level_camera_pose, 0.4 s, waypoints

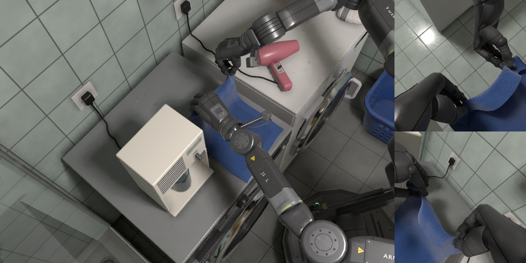R 10 944 674, -4 100 -6, -95 -3 31, 1, tips 13 34 125, 17 50 125, 4 49 125, -12 47 122, -28 49 109. L -68 943 564, -46 72 51, 41 69 -60, 2, tips 14 -35 125, 22 -52 126, 3 -51 128, -13 -50 123, -28 -49 109. Camera 2001, -8 89 44, 100 9 0
R503736419496600494405497531001t500500500i500500500m500500500r500500500l500500500 L483736391454572551541569440002t500500500i500500500m500500500r500500500l500500500

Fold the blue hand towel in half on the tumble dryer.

R497743423495600494405497531000t504523492i503485494m501496498l500501500 L478742395450568554540573445000t503475490i498515493m501510495r501502499l500499500
